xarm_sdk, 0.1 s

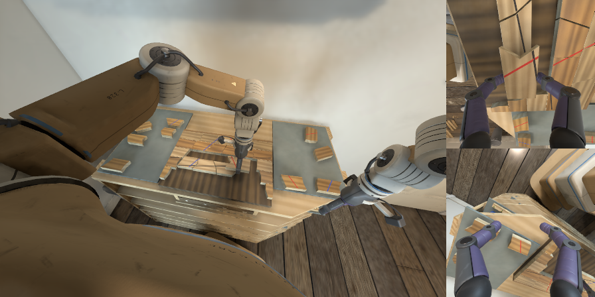R 372 -214 128, 0 0 -100, -71 71 0, 68, tips 0 -43 146, 0 42 146. L 420 120 86, -1 1 -100, 97 25 0, 51, tips 0 34 146, 0 -33 146. Base. Camera 87 32 603, 57 27 -78, 43 -90 0
right.set_servo_cartesian([371.9, -214.2, 128.4, -180.0, -0.1, -135.0])
right.set_gripper_position(460)
right.move_thumb(0.0, -42.6, 145.6)
right.move_index(0.0, 42.3, 146.4)
left.set_servo_cartesian([420.4, 120.0, 86.0, -179.8, -0.5, 104.2])
left.set_gripper_position(343)
left.move_thumb(0.0, 34.0, 145.8)
left.move_index(0.0, -33.5, 146.2)
base.move(0.0, 0.0, 0.0)

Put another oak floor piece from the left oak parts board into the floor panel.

right.set_servo_cartesian([372.0, -214.5, 128.3, -179.9, -0.1, -135.0])
right.set_gripper_position(462)
right.move_thumb(0.0, -43.1, 145.7)
right.move_index(0.0, 42.7, 146.4)
left.set_servo_cartesian([422.9, 93.5, 84.7, -179.8, 0.1, 104.6])
left.set_gripper_position(242)
left.move_thumb(0.0, 14.6, 140.9)
left.move_index(0.0, -6.7, 138.3)
base.move(0.1, -0.1, 0.0)
